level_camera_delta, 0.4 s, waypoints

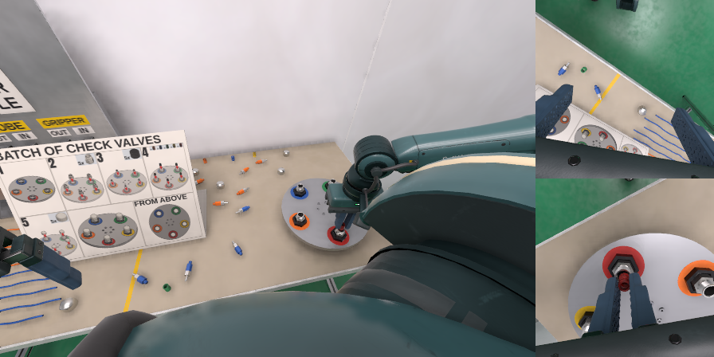R 187 434 281, 0 100 0, -100 0 2, 12. L -295 267 59, 0 100 0, -83 0 -56, 110. Base. Head -34 45. Camera 532, 0 70 71, 100 0 0

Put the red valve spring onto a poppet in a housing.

R501502499500500500498 L500500500 B500500500
